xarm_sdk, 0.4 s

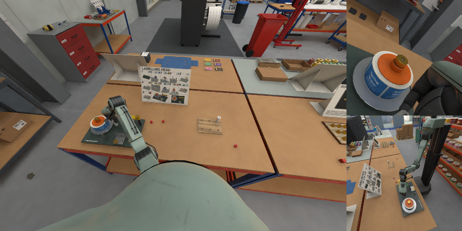R 538 501 85, 1 3 -100, 35 93 3, 7, tips 19 38 149, 21 75 150, 8 54 76, -13 52 67. Base. Head 7 52. Camera 105 10 769, 61 8 -79, 12 -99 0
arm.set_servo_cartesian([537.8, 501.2, 84.9, 178.4, 0.1, 159.3])
arm.set_gripper_position(55)
arm.move_thumb(19.4, 38.1, 148.5)
arm.move_index(21.0, 75.4, 149.6)
arm.move_middle(8.2, 53.8, 75.8)
arm.move_ring(-13.3, 51.6, 67.3)
base.move(0.0, 0.0, 0.0)
head.move(7.1, 51.9)

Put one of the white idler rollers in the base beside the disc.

arm.set_servo_cartesian([537.8, 501.7, 75.3, 178.1, 0.3, 159.2])
arm.set_gripper_position(0)
arm.move_thumb(20.7, 52.2, 144.6)
arm.move_index(22.9, 62.3, 145.7)
arm.move_middle(8.2, 53.0, 76.4)
arm.move_ring(-13.3, 50.8, 67.9)
base.move(-0.2, 0.0, 0.0)
